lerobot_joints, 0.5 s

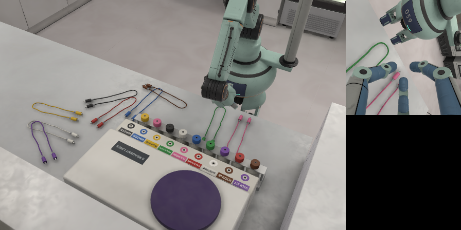R joints -9 35 92 5 91 -118, 352 79 111, -70 0 -71, -40 82 40, 27, tips 0 -22 146, 18 11 146, -19 11 147. Torso joints 298. Base. Camera 1360 392 1027, -62 -35 -70, -50 86 1
{"j1.pos": -8.5, "j2.pos": 35.2, "j3.pos": 92.4, "j4.pos": 5.1, "j5.pos": 90.6, "j6.pos": -117.8, "grip.pos": 19, "thumb_x.pos": 0.0, "thumb_y.pos": -21.8, "thumb_z.pos": 146.3, "index_x.pos": 18.5, "index_y.pos": 10.8, "index_z.pos": 146.5, "middle_x.pos": -18.5, "middle_y.pos": 10.8, "middle_z.pos": 146.5, "t1.pos": 298.2, "forward.pos": 0.0, "left.pos": 0.0, "turn_left.pos": 0.0}

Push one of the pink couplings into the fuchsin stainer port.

{"j1.pos": -17.2, "j2.pos": 41.5, "j3.pos": 90.6, "j4.pos": 5.2, "j5.pos": 91.3, "j6.pos": -113.1, "grip.pos": 19, "thumb_x.pos": 0.0, "thumb_y.pos": -22.0, "thumb_z.pos": 146.4, "index_x.pos": 18.8, "index_y.pos": 11.1, "index_z.pos": 146.6, "middle_x.pos": -18.8, "middle_y.pos": 11.1, "middle_z.pos": 146.6, "t1.pos": 298.2, "forward.pos": -0.2, "left.pos": 0.2, "turn_left.pos": 0.0}
